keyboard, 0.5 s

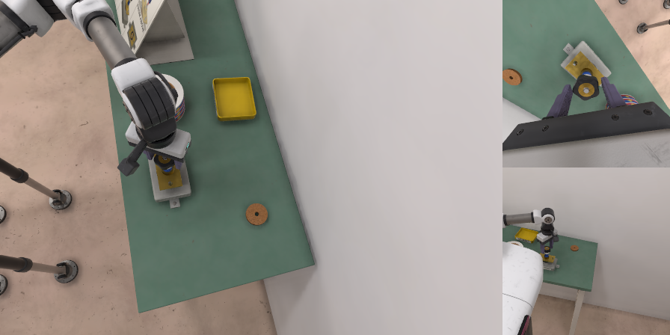R -93 673 268, 0 100 -1, -96 0 28, 55. Camera 805, 14 92 35, 99 -15 0

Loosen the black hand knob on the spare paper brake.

> f1 e60 l1
